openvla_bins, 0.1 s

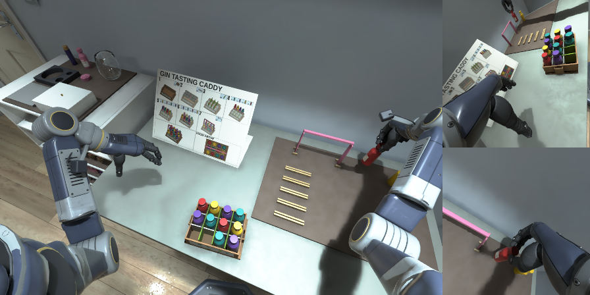R 531 -8 683, 0 63 78, 42 -71 57, 16, tips 15 29 124, 24 60 125, 6 59 126, -10 41 57, -22 42 51. L -249 60 630, 0 63 78, -92 30 -25, 96, tips 15 12 123, 21 -106 124, 4 -106 125, -13 -107 122, -28 -104 102. Base. Camera 710, 0 -63 -78

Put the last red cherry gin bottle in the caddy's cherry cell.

122 124 119 128 126 126 3 128 128 128 128 128 128 128 128 128 128 128 128 128 128 128 128 128 128 128 128 128 255 128 128 128 128 128 128 128 128 128 128 128 128 128 128 128 128 128 128
